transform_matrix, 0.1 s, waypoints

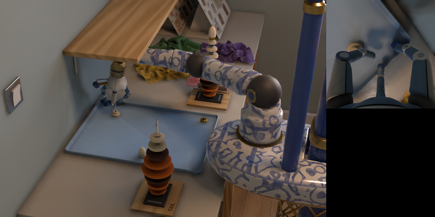R 697 -210 25, 15 -3 -99, 25 -97 7, 43, tips 0 -22 132, 39 23 146, -19 11 132. Base. Camera -99 1492 1184, 27 -80 -54, -95 -32 -1
matrix: 0.955 0.252 0.154 0.697 0.259 -0.966 -0.028 -0.210 0.142 0.066 -0.988 0.025; gripper: 0.043; thumb: 0.000 -0.022 0.132; index: 0.039 0.023 0.146; middle: -0.019 0.011 0.132
base: 0.000 0.000 0.000

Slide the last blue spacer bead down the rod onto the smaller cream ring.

matrix: 0.953 0.260 0.157 0.697 0.268 -0.963 -0.030 -0.210 0.143 0.070 -0.987 0.021; index: 0.037 0.021 0.145
